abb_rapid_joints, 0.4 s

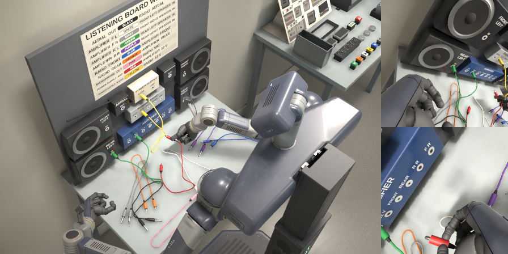R joints 27 27 -60 96 22 -77 127, 517 -4 116, 31 81 -50, 34 -58 -74, 1, tips 18 34 107, 19 56 109, 7 45 62, -10 43 55, -22 42 50. L joints 88 69 -96 66 140 -75 -8, 433 368 193, -15 -93 -34, -96 6 26, 12, tips 18 -28 107, 17 -67 108, 6 -43 74, -10 -40 66, -22 -39 59. Torso joints 571. Base. Camera -272 718 1571, 42 -45 -79, -71 -70 2
T_ROB_R: MoveAbsJ [27.1,27.3,-59.7,96.5,22.2,-76.6,126.9], vmax, fine, tool0;
T_ROB_R: g_MoveTo 1.4;
T_ROB_R: Set_thumb [17.9,33.9,106.6];
T_ROB_R: Set_index [18.5,55.6,108.8];
T_ROB_R: Set_middle [6.6,45.0,62.4];
T_ROB_R: Set_ring [-10.0,43.0,55.2];
T_ROB_R: Set_little [-21.9,41.8,50.2];
T_ROB_L: MoveAbsJ [88.5,69.0,-95.8,65.8,139.6,-74.5,-7.9], vmax, fine, tool0;
T_ROB_L: g_MoveTo 12.3;
T_ROB_L: Set_thumb [17.5,-27.7,106.6];
T_ROB_L: Set_index [17.3,-66.6,107.6];
T_ROB_L: Set_middle [6.3,-43.4,74.2];
T_ROB_L: Set_ring [-9.9,-40.1,66.1];
T_ROB_L: Set_little [-21.7,-38.8,59.1];
Set_torso [571.4];
Set_base [0.0,0.0,0.0];

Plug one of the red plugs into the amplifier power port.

T_ROB_R: MoveAbsJ [21.3,28.3,-54.5,93.9,21.7,-78.6,144.7], vmax, fine, tool0;
T_ROB_R: g_MoveTo 0.0;
T_ROB_R: Set_thumb [18.8,43.1,101.6];
T_ROB_R: Set_index [20.5,45.6,102.9];
T_ROB_R: Set_middle [6.6,44.2,63.0];
T_ROB_R: Set_ring [-10.2,42.4,55.5];
T_ROB_R: Set_little [-22.2,41.7,50.1];
T_ROB_L: MoveAbsJ [88.5,69.1,-95.8,65.9,139.6,-74.5,-7.7], vmax, fine, tool0;
T_ROB_L: g_MoveTo 12.4;
T_ROB_L: Set_thumb [17.6,-27.0,106.7];
T_ROB_L: Set_index [17.0,-66.2,107.4];
T_ROB_L: Set_middle [6.3,-43.4,74.8];
T_ROB_L: Set_ring [-9.9,-40.2,66.2];
T_ROB_L: Set_little [-21.2,-39.0,58.8];
Set_torso [569.8];
